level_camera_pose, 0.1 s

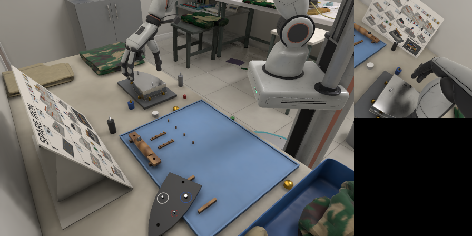R -147 447 903, 3 100 -5, -81 0 -59, 118, tips 21 -4 176, 34 136 178, 8 136 178, -14 57 94, -30 55 85. Base. Camera 551, -1 61 79, 100 2 0
R463612476503600495419500441118t500500500i500500500m500500500r500500500l500500500 B500500500

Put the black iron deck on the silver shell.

R463612476503600495419500441119l501500500 B500504500
